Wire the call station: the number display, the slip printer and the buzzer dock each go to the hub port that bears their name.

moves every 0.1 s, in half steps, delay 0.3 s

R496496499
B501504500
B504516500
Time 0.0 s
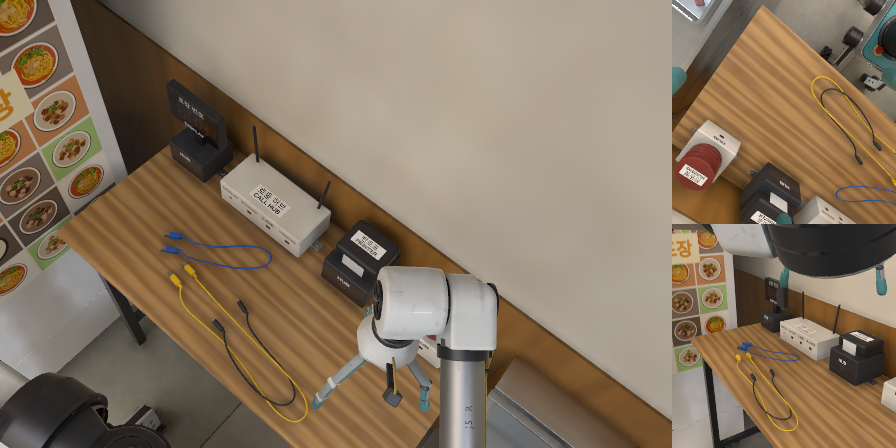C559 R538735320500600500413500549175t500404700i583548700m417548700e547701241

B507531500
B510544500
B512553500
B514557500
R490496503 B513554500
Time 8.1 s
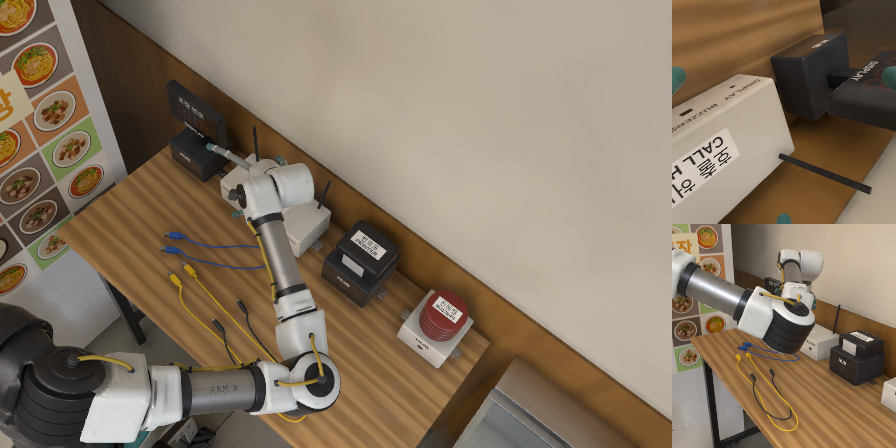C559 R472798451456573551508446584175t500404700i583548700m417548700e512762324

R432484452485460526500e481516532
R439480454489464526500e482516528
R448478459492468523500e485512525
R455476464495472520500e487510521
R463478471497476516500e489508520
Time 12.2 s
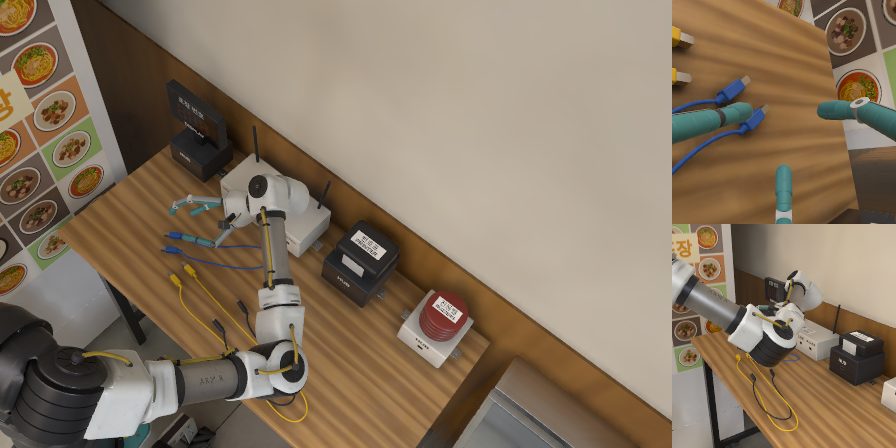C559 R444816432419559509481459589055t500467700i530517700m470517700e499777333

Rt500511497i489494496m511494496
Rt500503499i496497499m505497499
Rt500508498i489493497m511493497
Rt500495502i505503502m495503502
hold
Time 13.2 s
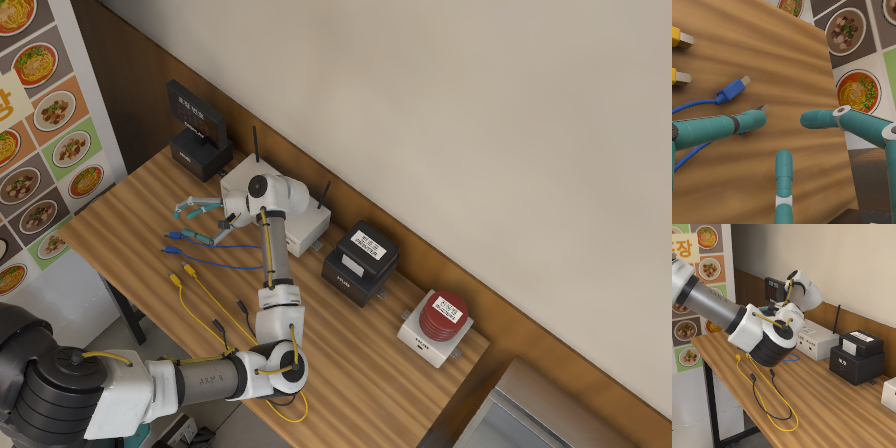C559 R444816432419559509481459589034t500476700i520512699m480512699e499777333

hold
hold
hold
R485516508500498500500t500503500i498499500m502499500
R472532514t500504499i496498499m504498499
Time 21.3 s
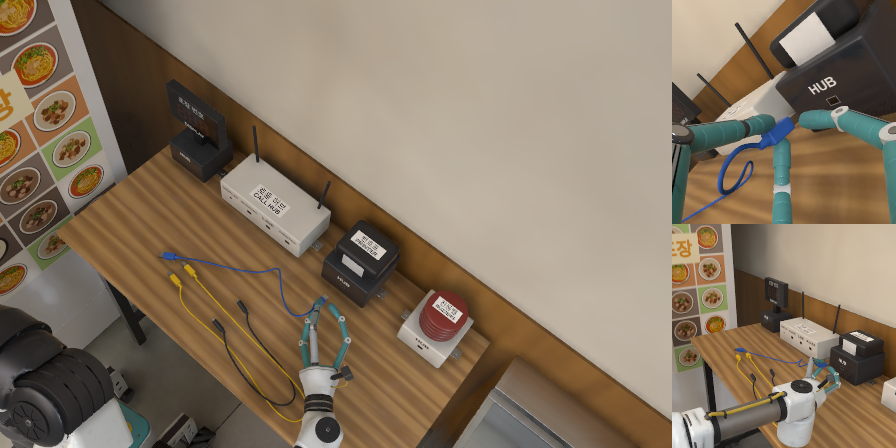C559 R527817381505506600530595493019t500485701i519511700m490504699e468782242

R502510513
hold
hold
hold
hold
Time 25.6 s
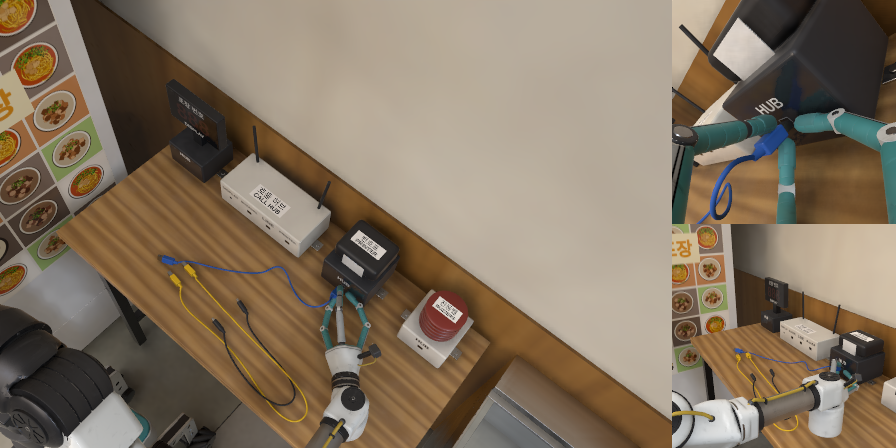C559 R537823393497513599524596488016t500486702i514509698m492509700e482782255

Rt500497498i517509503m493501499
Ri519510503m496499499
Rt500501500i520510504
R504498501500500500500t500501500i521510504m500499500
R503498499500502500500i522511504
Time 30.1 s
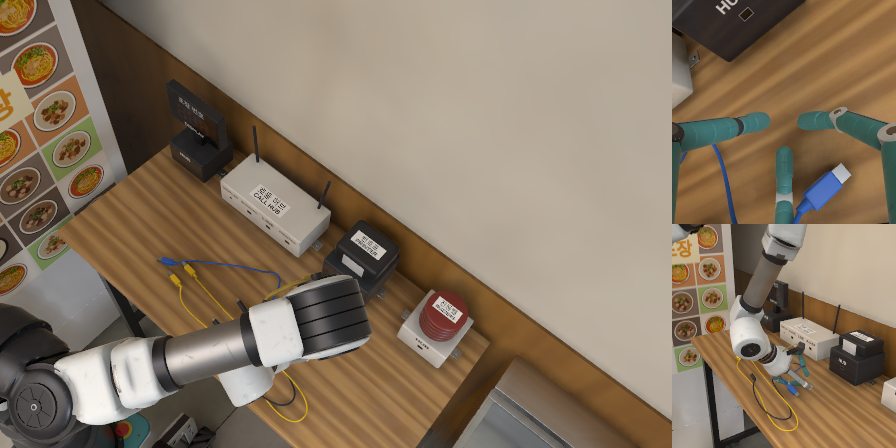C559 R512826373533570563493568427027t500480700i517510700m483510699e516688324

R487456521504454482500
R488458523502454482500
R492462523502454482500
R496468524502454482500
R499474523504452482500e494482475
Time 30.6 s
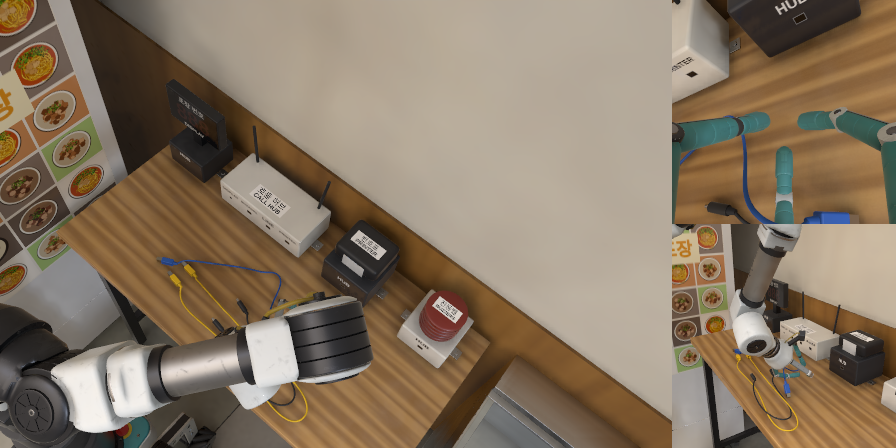C559 R509819377523567571518569430027t500480700i517510700m483510699e515683315

R501480522504452482500
R502484520504454482500
R500486519502454482500
R501488515503454480500e502504469
R502490513505454480500e505504468
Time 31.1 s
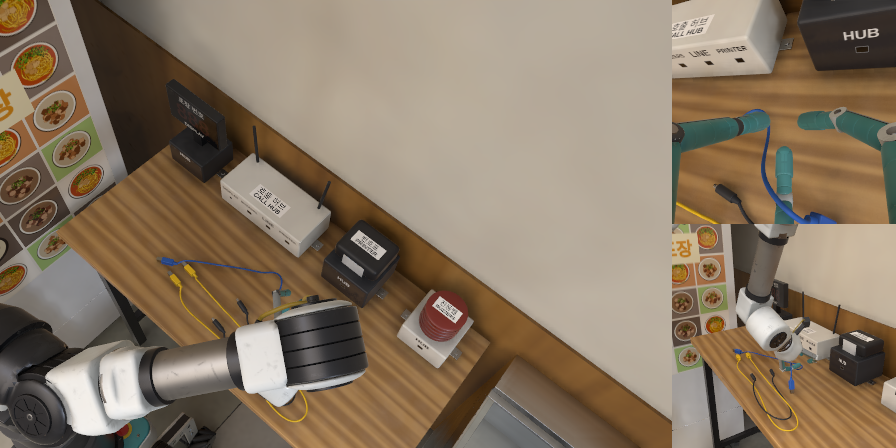C559 R508813383506563577549565442027t500480700i517510700m483510699e512676311

R502492511504454482500e506508470
R502490511504454482500e506510481
R501492509502454482500e504508495
R499494508502454482500e502504513
R500496506504452482500e504508518
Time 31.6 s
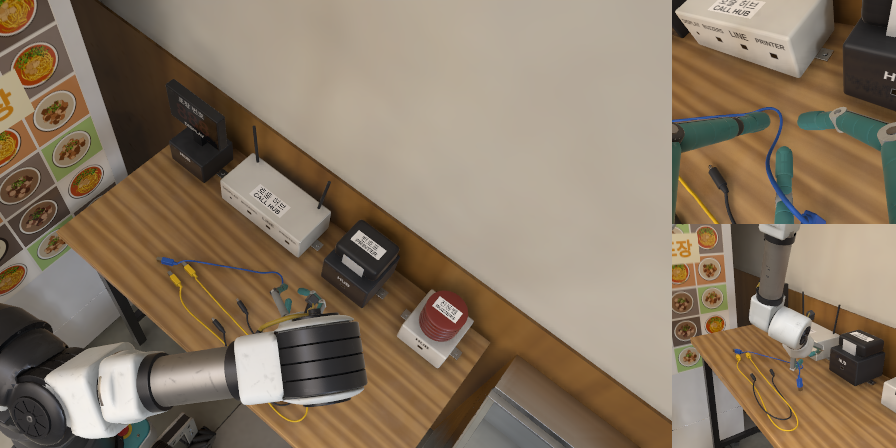C559 R508811386487562577575557467027t500480700i517510700m483510699e513676305

R501496504504452482500e506512513
R500498500504452482500
R499498497504454482500e504512518
R501498496504454482500e504512520
R503498497502454482500e506514515
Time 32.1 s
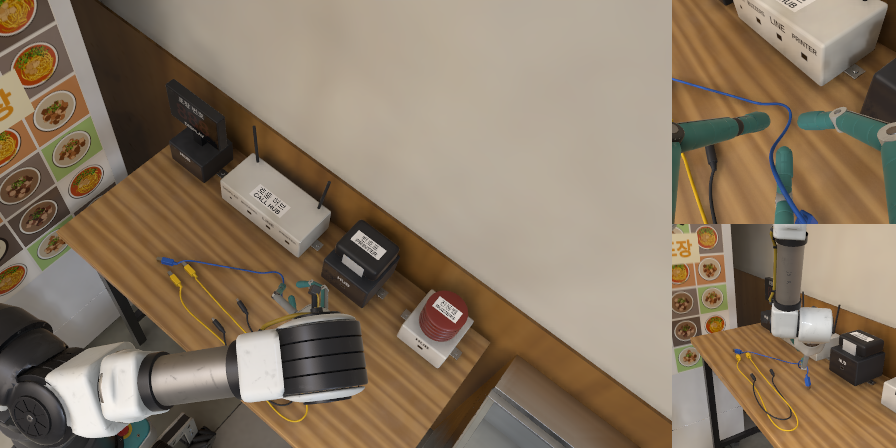C559 R508810388472563572587548492027t500480700i517510700m483510699e513677307

R506500494502452482500e508516515
R506500494502454482500e508518515
R511500493504456482500e508518515
R515498492503460484500e505516523
R513498494501472490500
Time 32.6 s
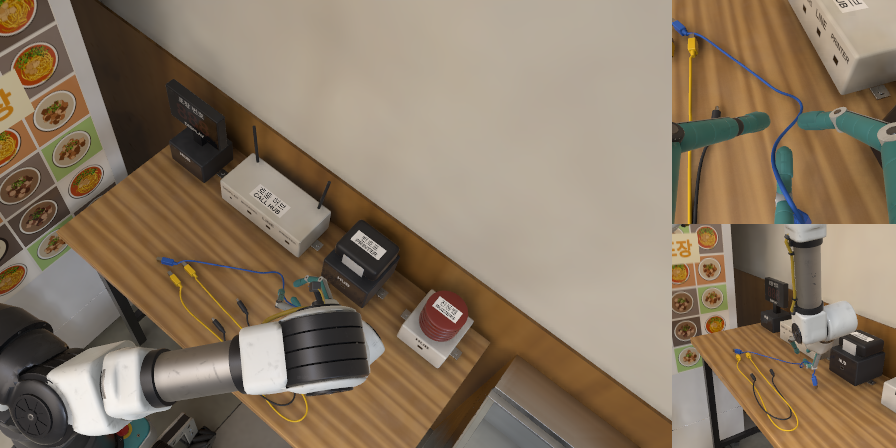C559 R508811386457567560590535526027t500480700i517510700m483510699e514679311

hold
hold
hold
hold
hold
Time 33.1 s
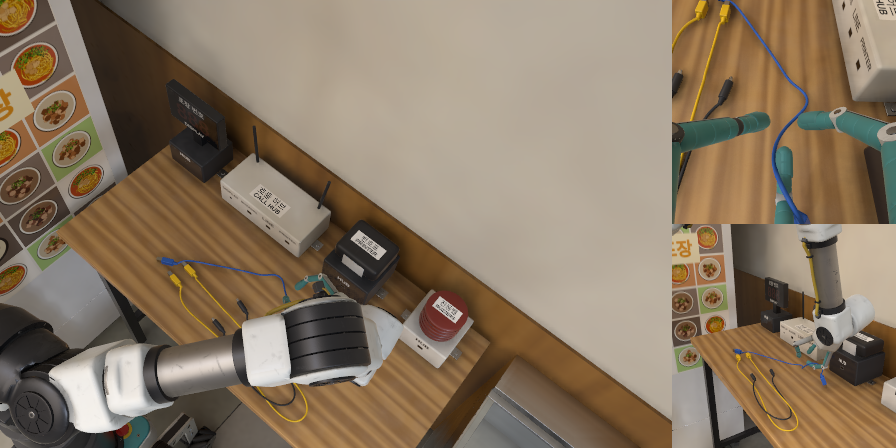C559 R510811384450570551585527545027t500480700i517510700m483510699e514680314

hold
hold
hold
hold
hold
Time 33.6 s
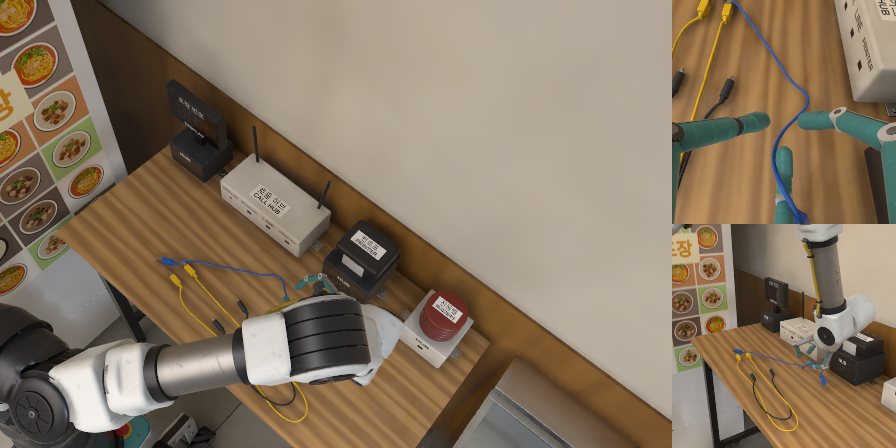C559 R510811384450570551585527546027t500480700i517510700m483510699e514680314

hold
hold
hold
hold
hold
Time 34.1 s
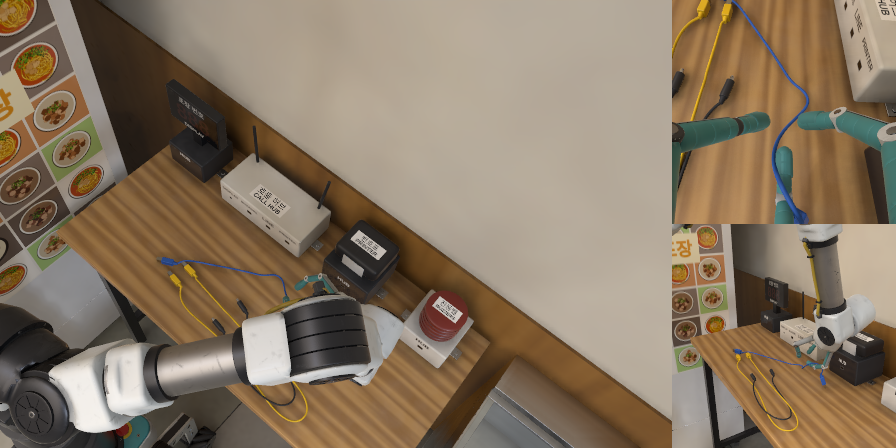C559 R510811384450570551585527546027t500480700i517510700m483510699e514680314

hold
R492502491502488494500e506512494
R487506483501474490500e506514494
R483512475501464485500e505512504
R482516473499458483500e506514508
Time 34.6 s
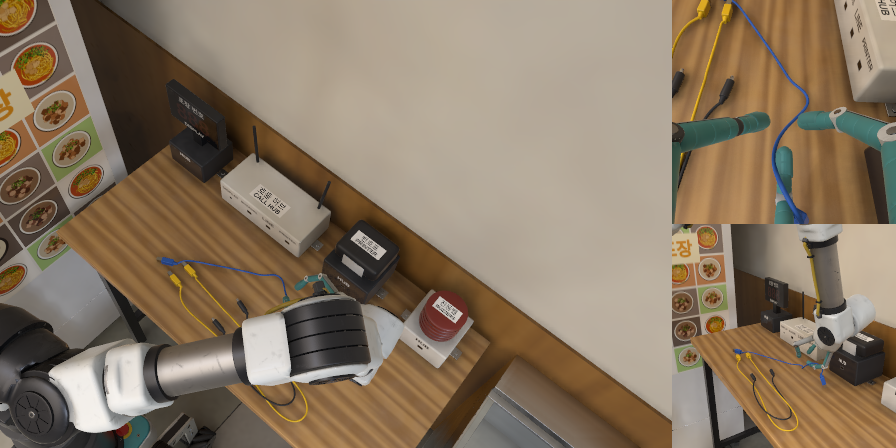C559 R510811384450570551585527546027t500480700i517510700m483510699e514680314

R481518468499454483500e506514508
R481518464499452483500e505514510
R484520461499452483500e507518504
R486520461499452483500e504512506
R489518463500452481500
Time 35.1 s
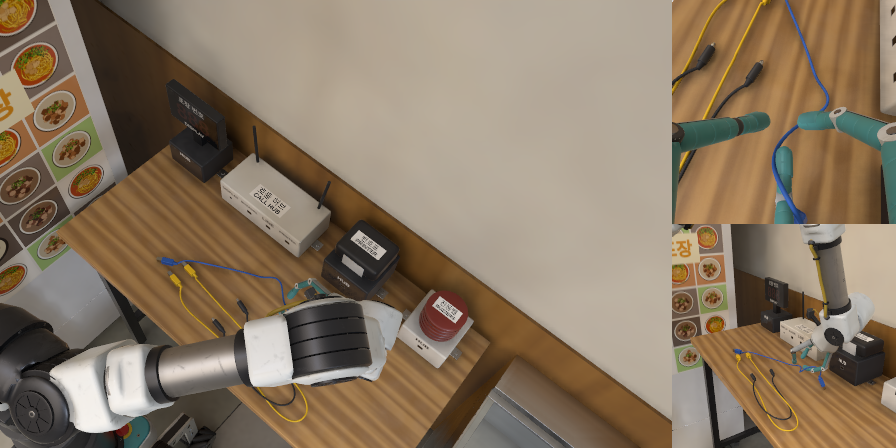C559 R507815378446576537572518567027t500480700i517510700m483510699e515682314

R490518461499452483500e502508513
R490516461499452483500e501506509
R493516459499454483500e501504511
R497516459500454481500e499500510
R498516457500452481500e500502506
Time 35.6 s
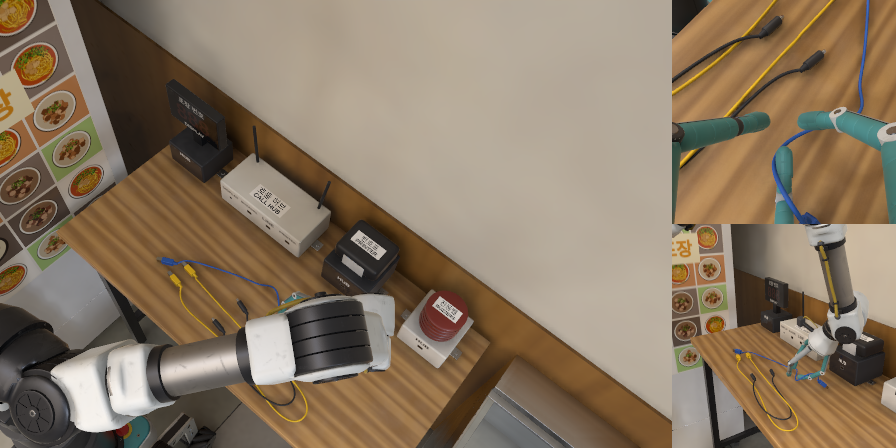C559 R505820370446582520549511586027t500480700i517510700m483510699e515682315

R499516460500452481500e499502508
R503516461498452482500e503508505
R505516461498452482500e503508503
R507516460498452482500e501506509
R510516459500452481500e499500510
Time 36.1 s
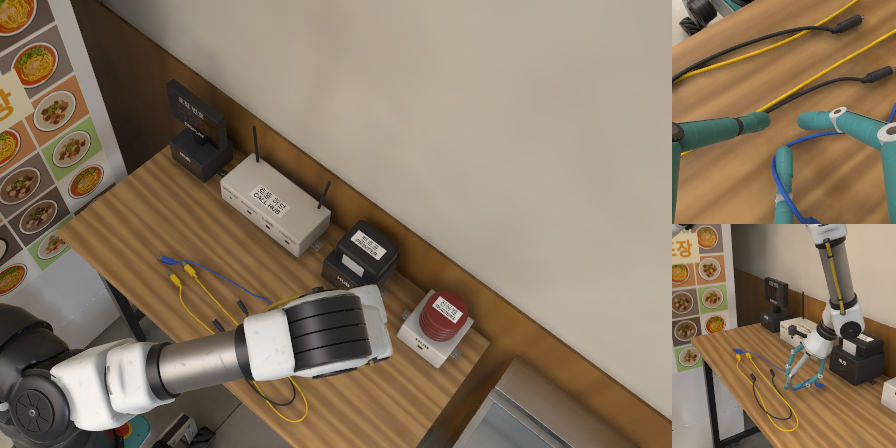C559 R505825359455589502516506599027t500480700i517510700m483510699e514682317

R511514461500452481500e499498504
R511510461499452483500e499500502
R513510462499454483500e501502496
R514508465499454483500e501500498
R515510467500454481500e503502492
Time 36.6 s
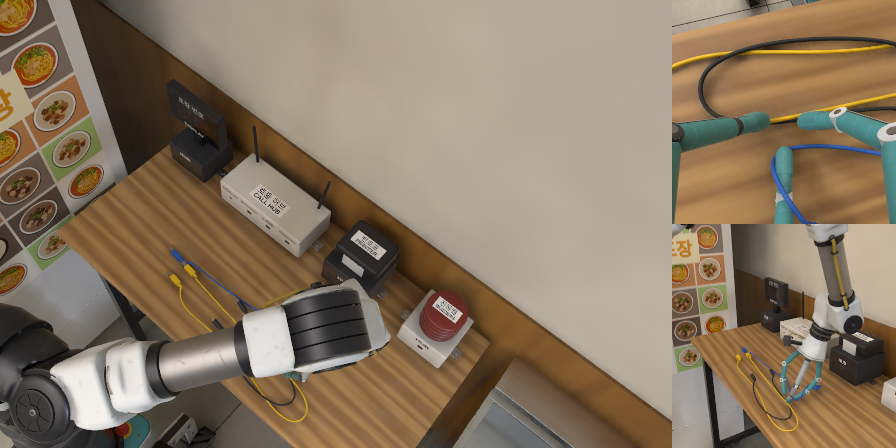C559 R508829350469594488482507598027t500480700i517510700m483510699e514681318

R517510468498452480500m497497501e505506491
R520510467498452480500m495495502e504506495
R522512465498452482500m492493502e503508497
R524512466497456484500m490492503e504508493
R518512472496470488500m488491503e506512496
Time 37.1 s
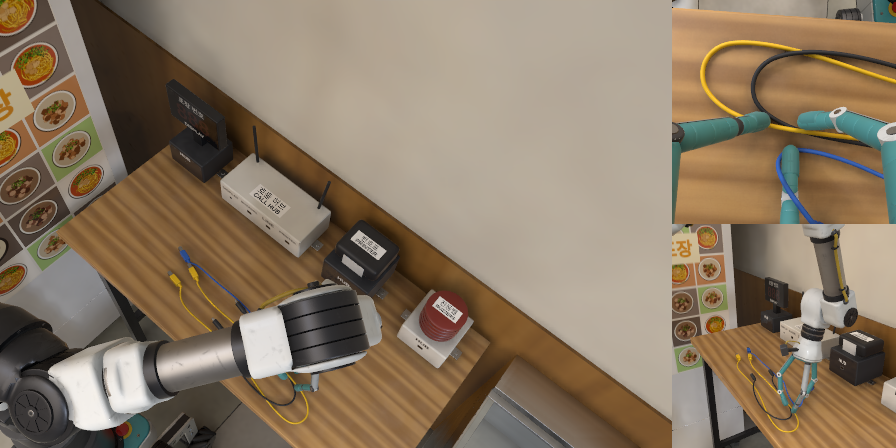C559 R512830344484597481455510589027t500480700i517510700m488515698e513680317

R513512479496484492500m487489504
Rm485489504
Rm484488504
Rm482487504
Rm481487504
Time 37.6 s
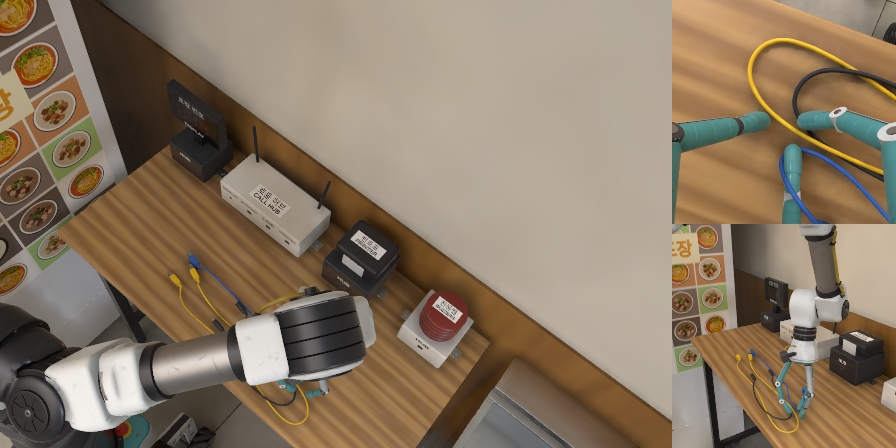C559 R516831340500598480434515573026t500480700i517510700m490515697e514680315

Rm480488505
Rm480490505
R503510491m479492505
hold
Rm478493505
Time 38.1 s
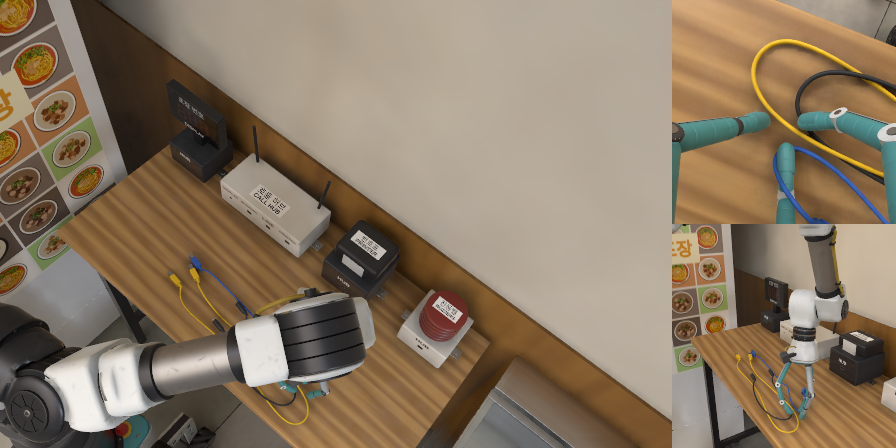C559 R517831340500598479433516573024t500480700i517511699m487508698e514680314

R503506492m477494505
R503500492m477495505
R502494494m477496505
R501490498m478498504
R500490500m481501504
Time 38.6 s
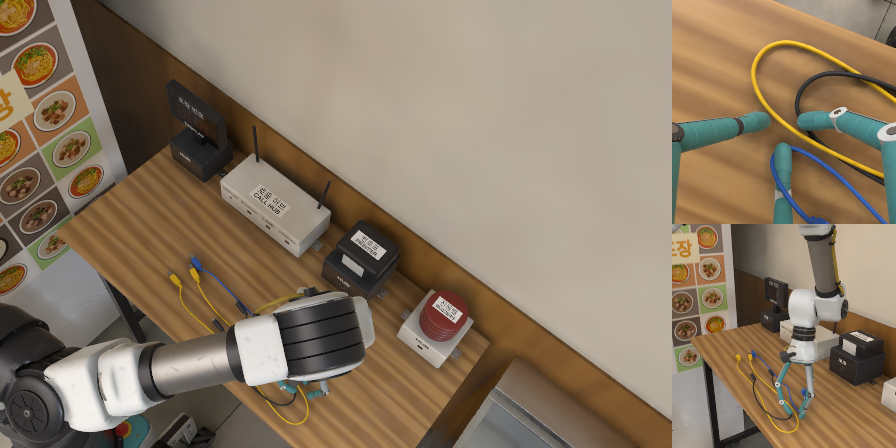C559 R517830340501598479433516573025t500480700i517510700m484505699e513679314

R499492502m487504503
Rm493507502
Rm497508501
Rm500508500
Rm503509500
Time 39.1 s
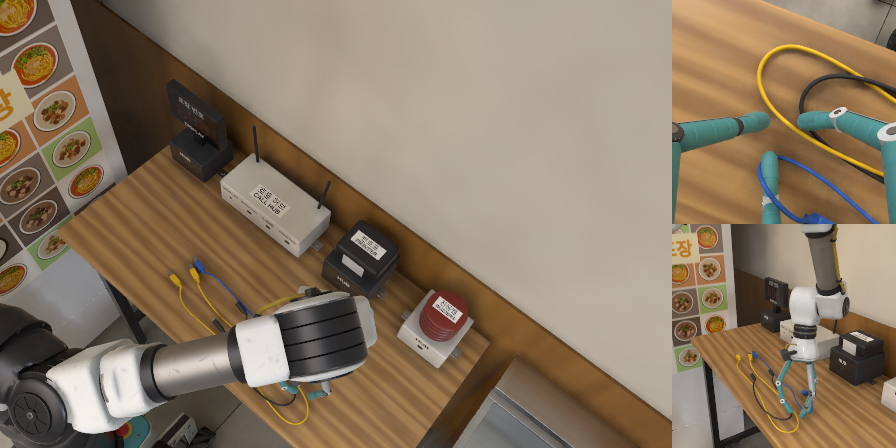C559 R517829339501598478433517573034t500480700i517510700m470502702e513678314

Rm500510499
Rm497511500
Rm495509500
Rm493508500
Rm493507500
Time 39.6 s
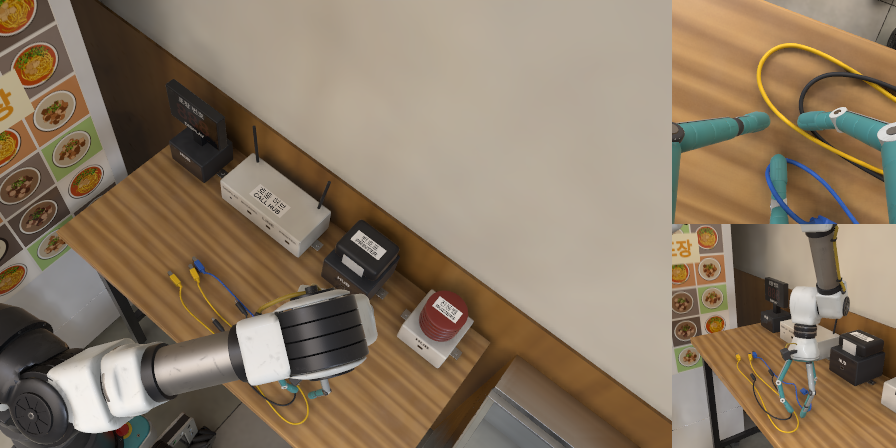C559 R517829339501598478434517573035t500480700i517510700m472513701e513678315

Rm492507501
Rm491507501
Rm491507501
hold
Rm491506500
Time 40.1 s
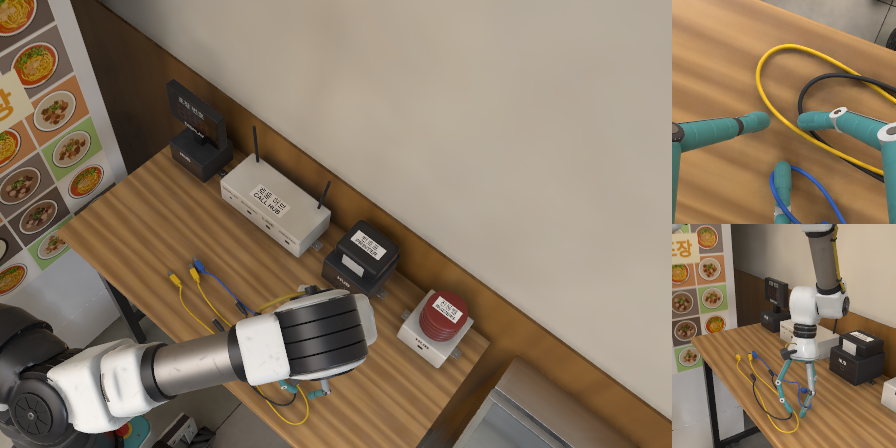C559 R517829339501598478434517573038t500480700i517510700m468517701e512677315

Rm491506500
Rm491506500
Rm490507500
hold
Rm490507501
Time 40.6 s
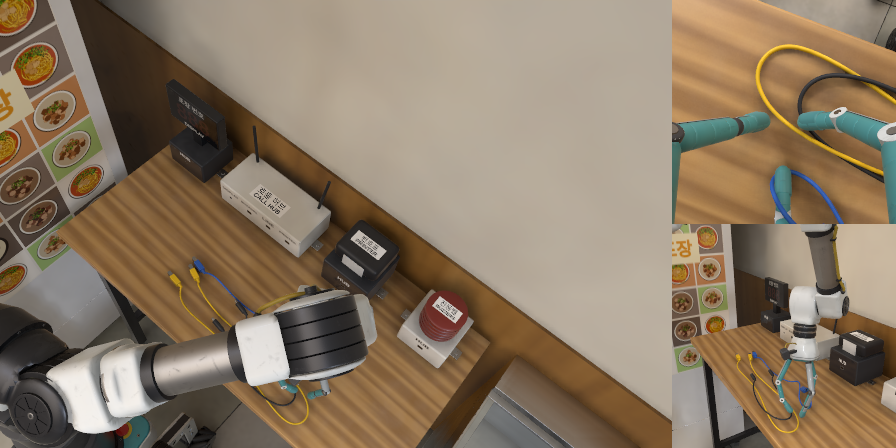C559 R517829339501598478434517573041t500480700i517510700m464520700e512677315

Rm490507500
Rm490507500
R498496499m490507500
R498490499m490507500
R498484499
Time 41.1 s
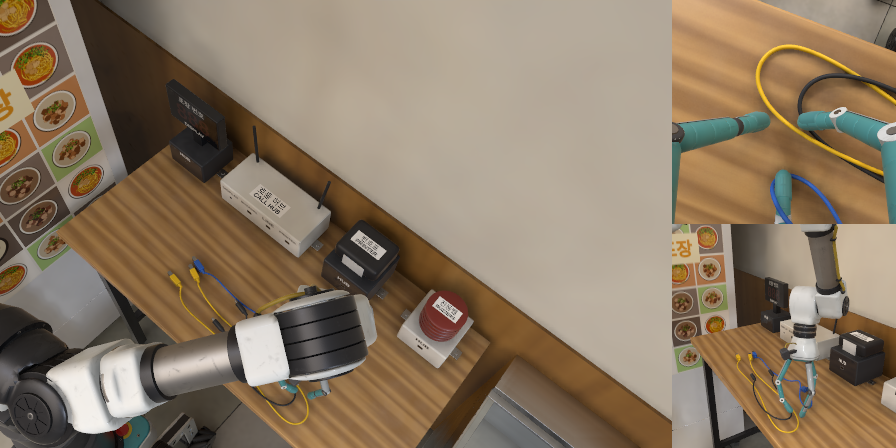C559 R517829339501598478434517573044t500480700i517510700m461522699e513677315

R497480501m495503500
R499478508
R503478516
R507478523
R509476524
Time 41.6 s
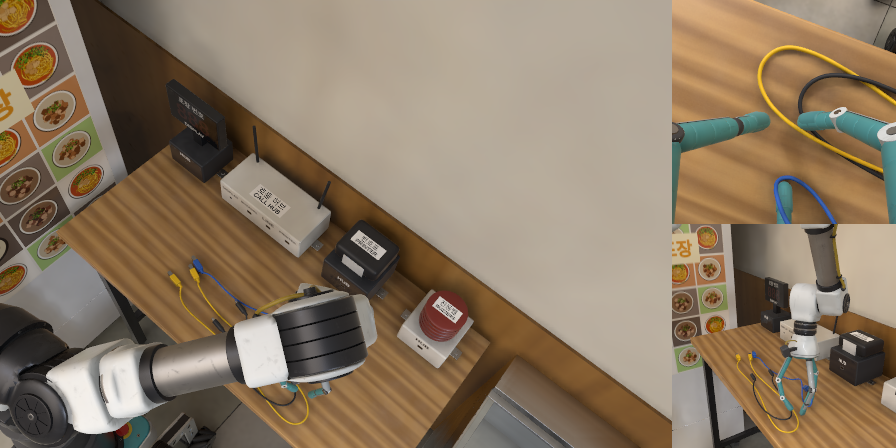C559 R517826340500598478434517573053t500480700i517510700m450529699e512676314

R508468526e503500486
R507458523e505500468
R505458516e505504461
hold
hold
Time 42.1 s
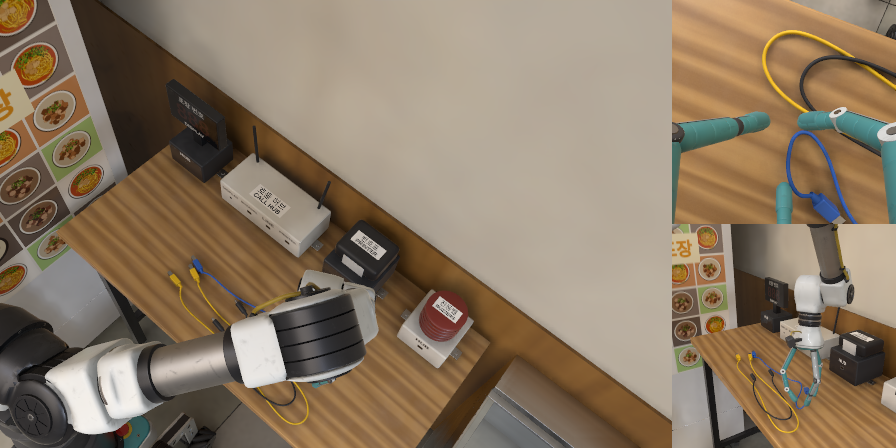C559 R519822344500597478434517573053t500480700i517510700m450529699e511674313

R497494501
hold
hold
R497468495503508505500t500496500i504502500m505497500
R495438490508516509500m510494500
R491408482512524515500m510494500
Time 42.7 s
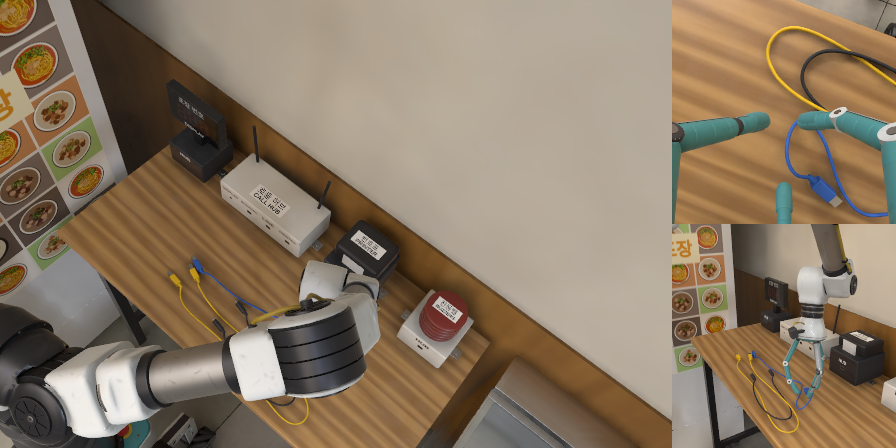C559 R520817346500598478434517573053t500480700i517510700m450529699e511674309

R486394472513528517500m510494500
R483390463514528520500m510494500
R483390456513528519500m510494500
R482396454513528519500m510494500
R482408458511524518500m510494500
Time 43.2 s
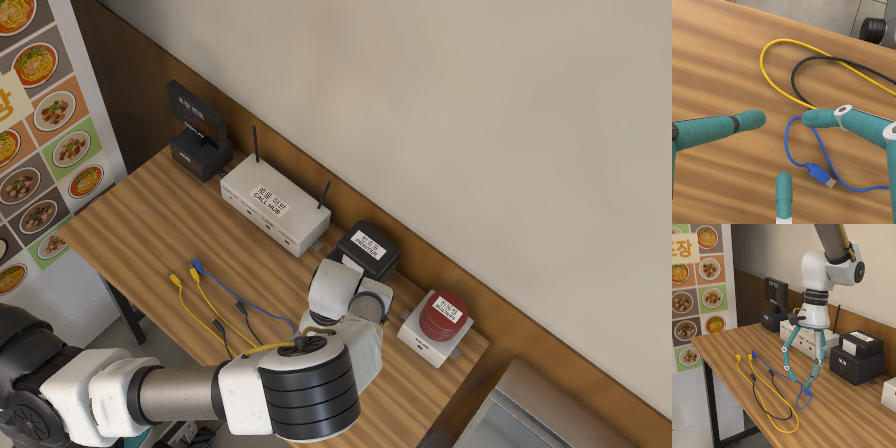C559 R519805344492598484442509581050t500476700i521512700m461523699e508670293

R486438472506518513500t500503499i497498499m502499499
R492466485t500508497i490494497m507496498
Rt500499500i501500500m503498500
Ri504502501
hold
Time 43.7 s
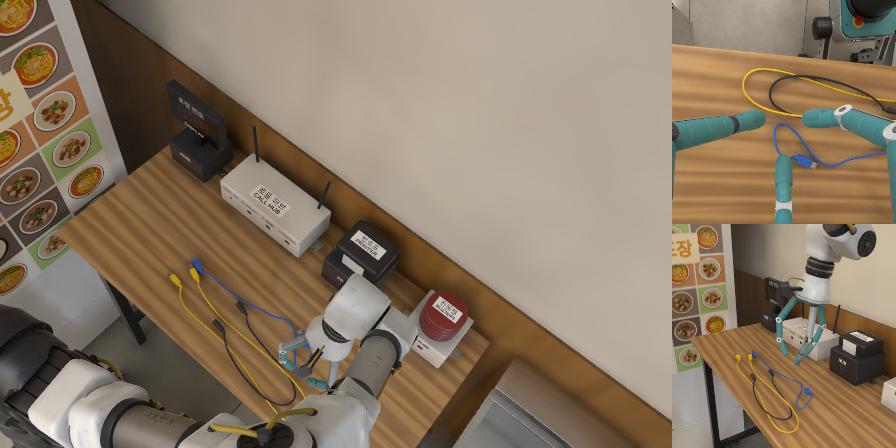C559 R515785336478597496457494590037t500476700i520512699m476514699e499666270

hold
hold
hold
R496498501
R495498503502496501500
R492498506502494501500
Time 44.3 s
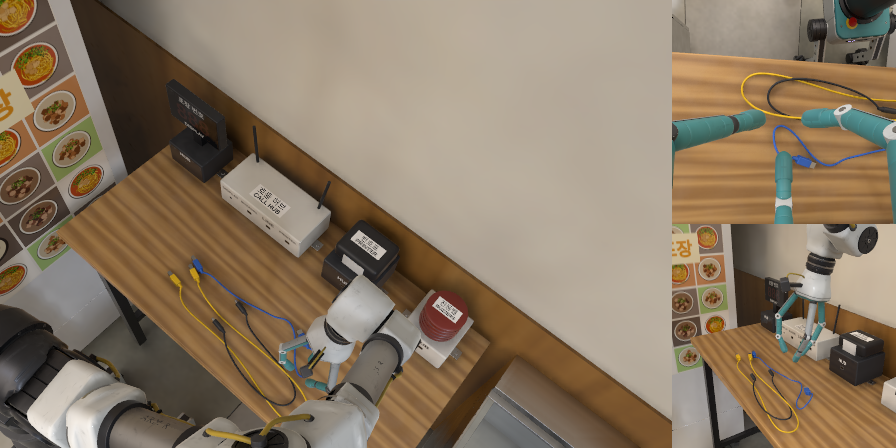C559 R515784336477597496459494591036t500476700i521512699m478512699e498666270

R489500509504490501500
R485500512506486502500
R482502517506482502500e516528489
R480502521508480503500
R476502526509476503500
R474502527511472504500
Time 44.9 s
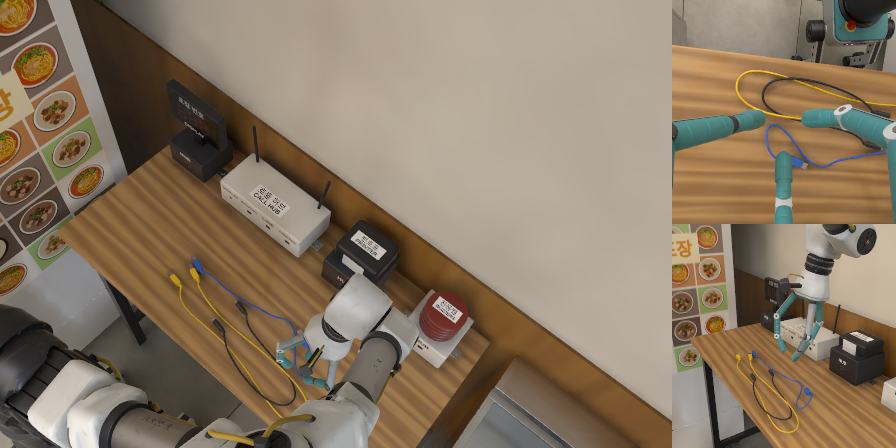C559 R513784338476597497452491587036t500476700i521512699m478512699e499668269

R471502530511468504500e522540493
R468500533514464503500e524546491
R464500537516460503500e527552490
R464498538518458502500e525554489
R463496540520456503500e524558491
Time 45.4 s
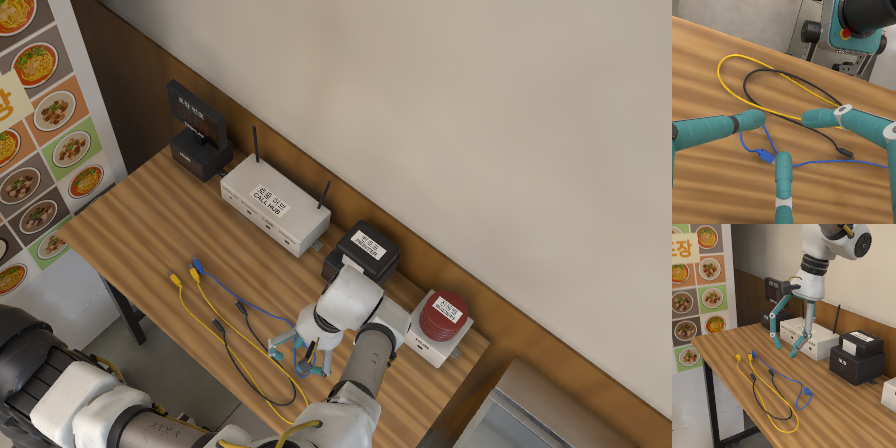C559 R508785343474597499438484577036t500476700i521512699m478512699e502673268

R462494544523454501500e524562491
R463492547525450500500e525568489
R463490547526448498500e525572489
R463486547528446497500e523576489
R464484549531446496500e522580493
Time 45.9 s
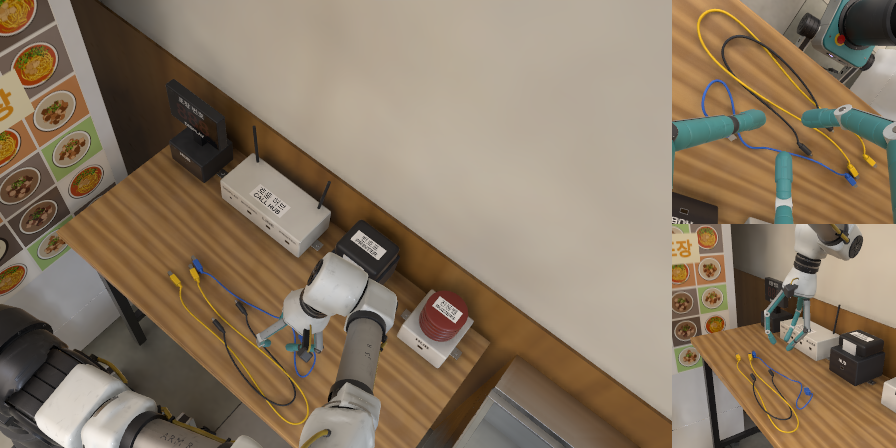C559 R501785352472596503418474551036t500476700i521512699m478512699e507683267

R466478550534444494500e520586492
R468476550535444491500e518590491
R473472548538444488500e513596492
R478468547539444486500e511600491
R482462547542446482500e504606493
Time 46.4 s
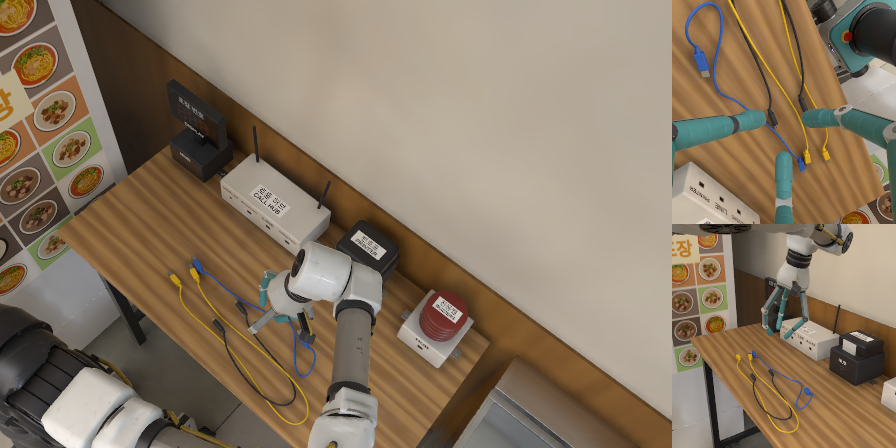C559 R494782364472595514404471505036t500476700i521512699m478512699e513701265

R487458546543448479500
R493454544544450475500e499620496
R502452543545452473500e495614496
R511450535544456469500e487604494
R518448527546458465500
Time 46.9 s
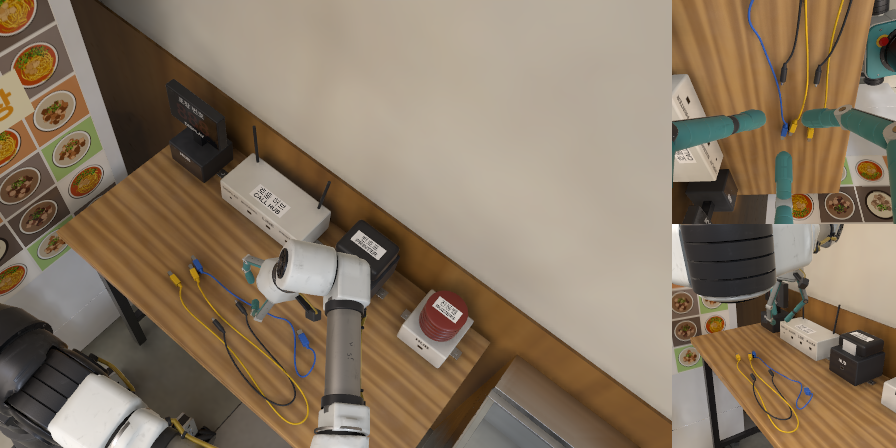C559 R491775373475592529407486465036t500476700i521512699m478512699e514716264

R527452520546464463500e471630492
R534464512544470462500e461628485
R542478501543476462500e448622474
R553488486539484460500e435616461
R566496467534490457500e422608448
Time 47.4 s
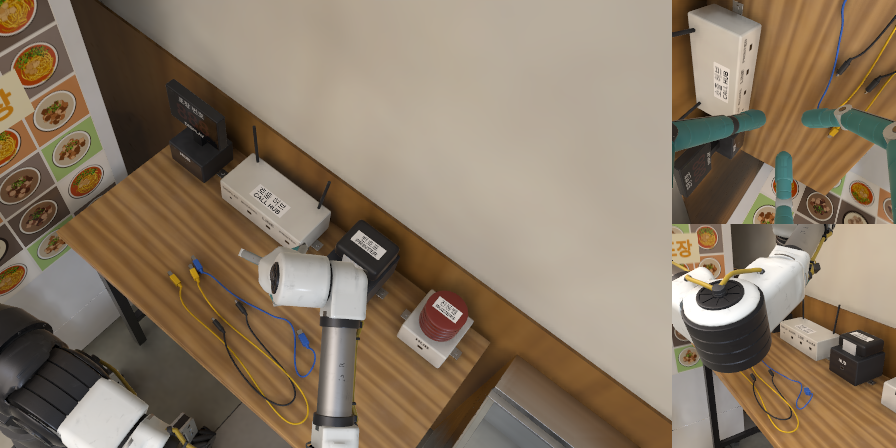C559 R497764382485583554426526439036t500476700i521512699m478512699e511744263

R577500448529498451500e409598438
R589504424522504446500e397586429
R597506400515510442500e383574420
R604510373504514438500e374562417
R606510344495520435500e364546416
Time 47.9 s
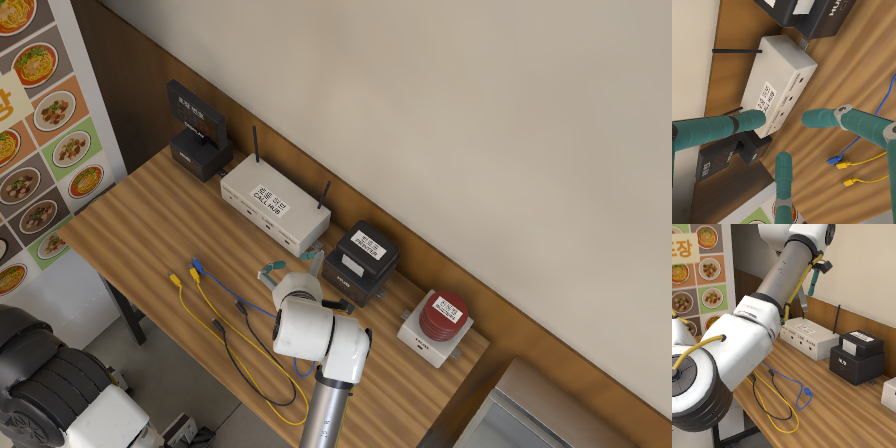C559 R512763376504569572445562444036t500476700i521512699m478512699e495765253

R587508344493520441500e356534415
R531500415514512465500e369530432
R468484514546498496500e396530463
R426464589575490523500e422534486
R417444609589492543500e434538501
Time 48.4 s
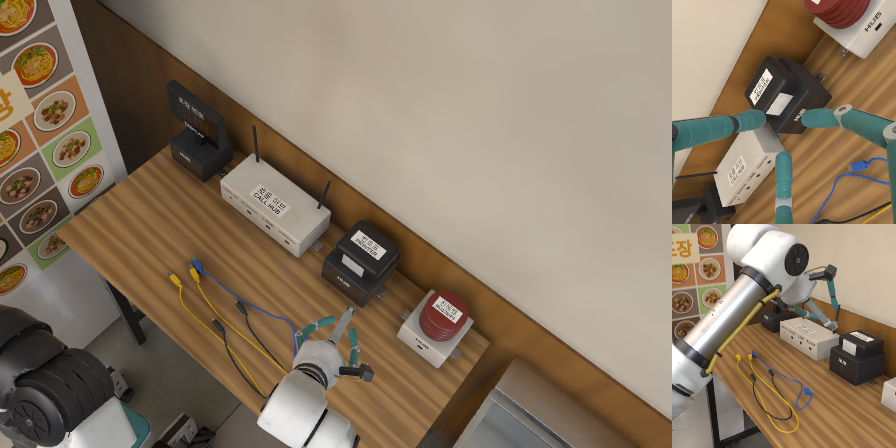C559 R533764350536560571467580449036t500476700i521512699m478512699e473774239

R428430594596498554500e437542506
R452424568597506562500e437542510
R480430542595514570500e434542514
R511444516592522578500e433542517
R538468494588528583500e432542519
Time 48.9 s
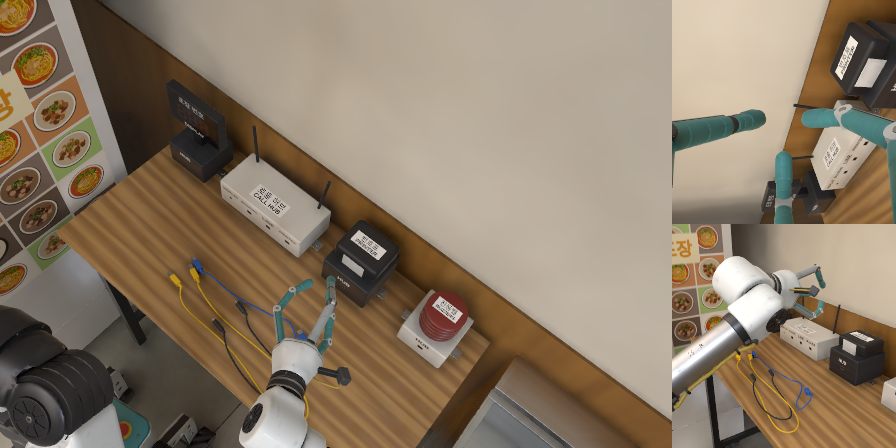C559 R519753366526522594450587494036t500475700i521512699m478512699e457780234

R554490478573528577500e440538520
R554504472550522557500e459528516
R547508474530512536500e475518511
R541512478516506520500e490508503
R540520482510504514500e498500499
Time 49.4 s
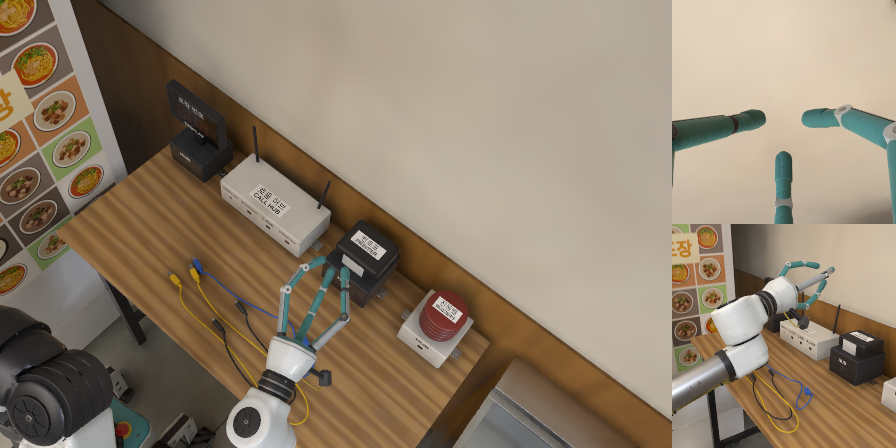C559 R526742366543480588418533548036t500475700i521512699m478512699e443787236

R538530488504504512500e501498498
R537542491502504513500e501496496
R535554495499504515500e501494496
R532566498497502516500
R524576504494500517500
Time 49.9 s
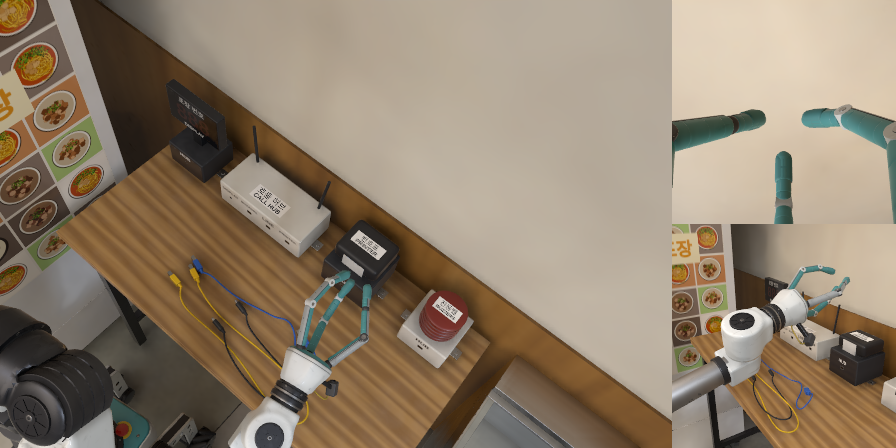C559 R535746362548479585417519552036t500475700i521512699m478512699e442787236

R518584508492500518500
R508590513492498518500
R499594516490496518500
R489596520490492518500
R487598514489492521500e506484483
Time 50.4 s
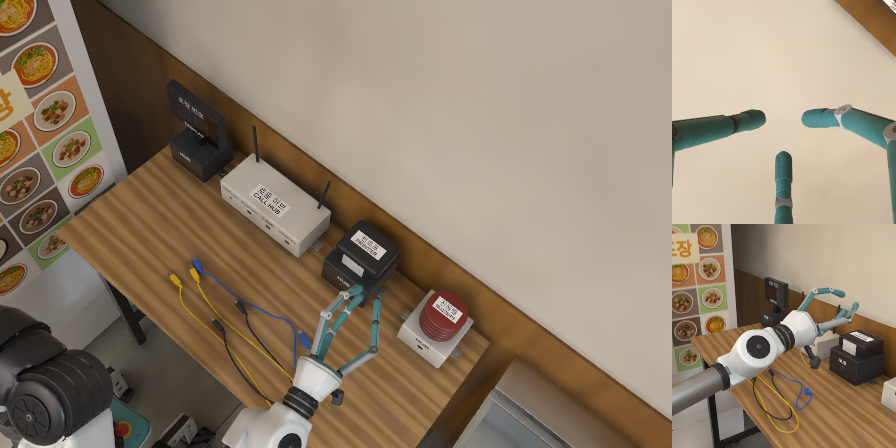C559 R541761363550487585415511552036t500475700i521512699m478512699e442786236

R501598490485496531500e525450462
R525590445478502547500e498460463
R541578404473506561500e491450457
R531568382471506573500e483448456
R502558374470500583500e483436450
